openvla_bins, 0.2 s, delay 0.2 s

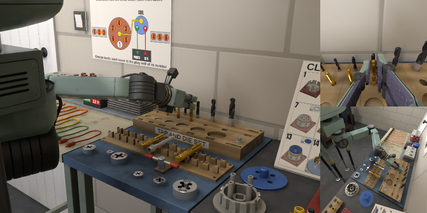R 95 -15 1081, 59 13 80, 77 20 -60, 11. Base. Camera 416, 1 -95 -30

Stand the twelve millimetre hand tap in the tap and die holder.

128 131 129 128 128 128 0 128 128 128
